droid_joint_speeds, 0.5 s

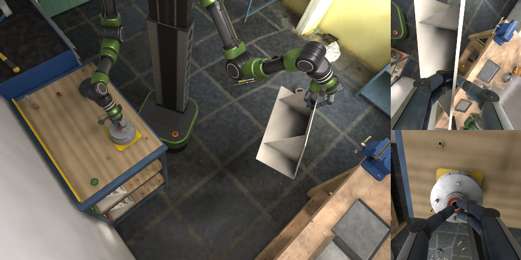R joints -15 8 86 37 -70 120, 528 -28 988, 1 5 -100, -34 -94 -5, 3, tips 0 -11 145, 12 10 147, -12 9 146. L joints 60 41 103 -20 -94 -165, 342 780 1379, 2 23 -97, 7 97 23, 0, tips 0 6 145, 12 -8 146, -12 -8 146. Torso joints 844. Base. Camera 1005 461 2176, -44 -9 -89, -33 94 7

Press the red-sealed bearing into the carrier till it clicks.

[0.01, 0.01, 0.02, 0.00, -0.03, 0.00, 0.94, 0.000, 0.000, 0.000, 0.000, 0.000, 0.000, 0.000, 0.002, 0.002, -0.01, 0.00, 0.00, -0.01, 0.00, 0.00, 1.00, 0.000, 0.000, 0.000, 0.000, 0.000, 0.000, 0.000, 0.000, 0.000, 0.000, 0.000, 0.000, 0.000]
